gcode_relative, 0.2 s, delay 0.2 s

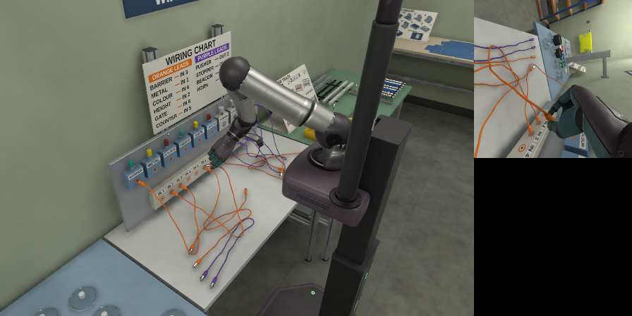R 499 77 219, 56 20 -81, -33 94 1, 2, tips 9 34 124, 17 56 126, 7 45 63, -10 43 56, -22 42 51. Base. Camera -252 930 1055, 49 -66 -58, -81 -59 0

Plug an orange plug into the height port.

G91 G1 X25.2 Y-0.9 Z1.7 A-0.3 B0.0 C-1.1 S0.0
M100 (thumb) -1.0 -1.5 0.6
M100 (index) 0.0 1.2 0.2
